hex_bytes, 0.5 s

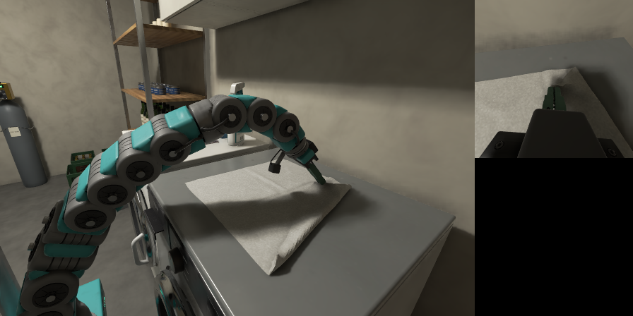R 251 289 572, 63 75 20, 31 0 -95, 1. Camera 1155, 1 37 93, 100 -2 0

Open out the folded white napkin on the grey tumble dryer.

8768517AE80785F805FE3
